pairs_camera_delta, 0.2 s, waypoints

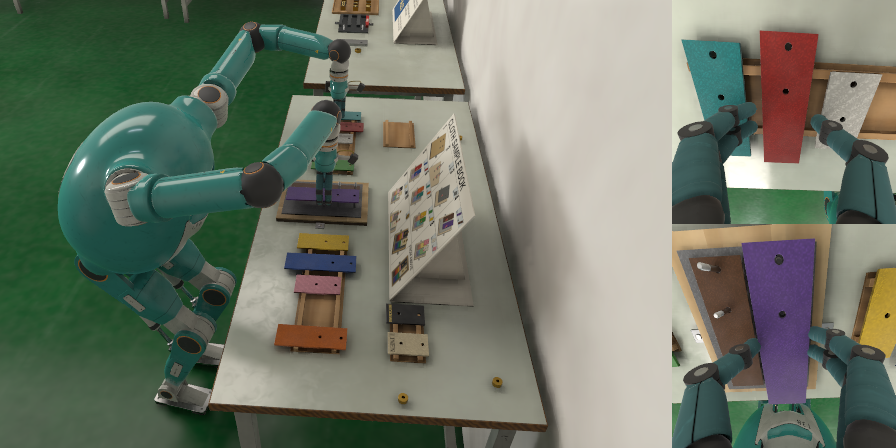R -29 -84 1506, -2 77 64, -7 64 -77, 51, tips 0 -35 145, 12 34 147, -12 34 147. L 8 -347 1860, -1 77 64, -7 64 -77, 60, tips 0 39 146, 12 -38 147, -12 -38 147. Base. Camera 1813, 1 -77 -64

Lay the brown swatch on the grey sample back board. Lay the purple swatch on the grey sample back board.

R: position x=+0 y=+1 z=+1 rotation rx=-0.2 ry=-0.8 rz=+0.2 grip=-15 thumb thumb_x=+0 thumb_y=+12 thumb_z=-2 index index_x=+0 index_y=-9 index_z=-1 middle middle_x=+0 middle_y=-9 middle_z=-1 | L: position x=+0 y=+0 z=+0 grip=-1 thumb thumb_x=+0 thumb_y=+0 thumb_z=+0 index index_x=+0 index_y=+0 index_z=+0 middle middle_x=+0 middle_y=+0 middle_z=+0
